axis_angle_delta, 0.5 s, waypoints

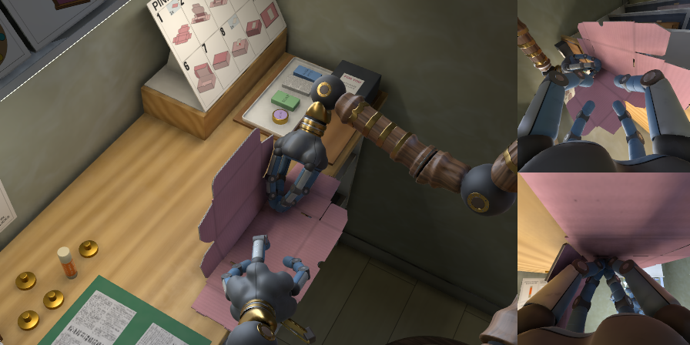R 600 -59 823, -2 73 -68, -72 46 52, 0, tips 0 -7 179, 10 2 180, -2 10 181, -11 0 179. L 506 160 928, 35 -78 -51, -43 35 -83, 59, tips 0 40 179, 40 0 178, 0 -40 178, -40 0 179. Base. Camera 212 737 1983, 32 -56 -77, -85 -53 4

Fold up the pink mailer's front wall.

right position: 3.4 0.0 -0.1; rotation: -0.75 -0.46 -0.47 0.3; thumb: 0.0 2.5 -1.7; index: -3.7 -0.2 -2.8; middle: 0.1 -3.7 -2.8; ring: 3.4 -0.1 -2.5
left position: 3.3 -0.1 0.0; rotation: 0.25 -0.51 0.82 0.2; gripper: 6.0; thumb: 0.0 0.0 0.0; index: 0.0 0.0 0.0; middle: 0.0 0.0 0.0; ring: 0.0 0.0 0.0
base: -3.3 0.0 -0.1
